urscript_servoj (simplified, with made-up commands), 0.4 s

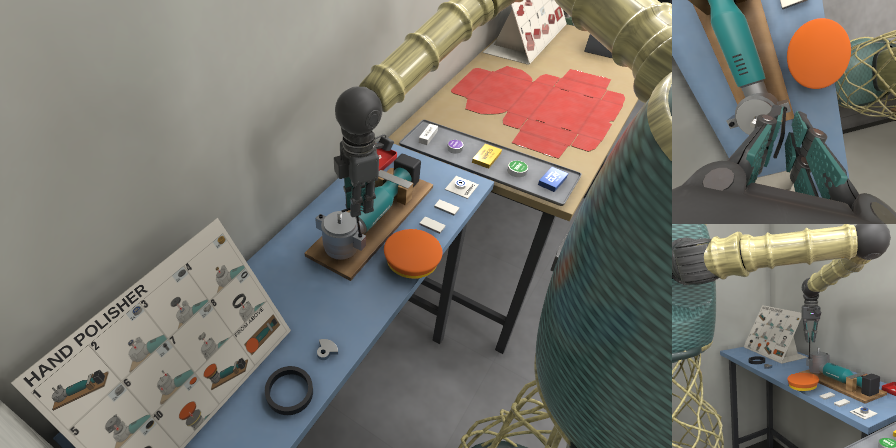R joints 101 43 63 120 88 69 -161, 617 -125 197, 0 0 -100, -84 55 0, 16. Torso joints 807. Base. Camera 162 527 929, 44 -55 -71, -80 -59 -4
servoj([1.7699, 0.7455, 1.1031, 2.0908, 1.5380, 1.2095, -2.8173])
rq_move(218)
set_torso([0.807])
set_base([0.000, 0.000, 0.0000])

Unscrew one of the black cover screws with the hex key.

servoj([1.7789, 0.7470, 1.1057, 2.0939, 1.5470, 1.2158, -2.8161])
set_base([0.000, 0.000, 0.0001])
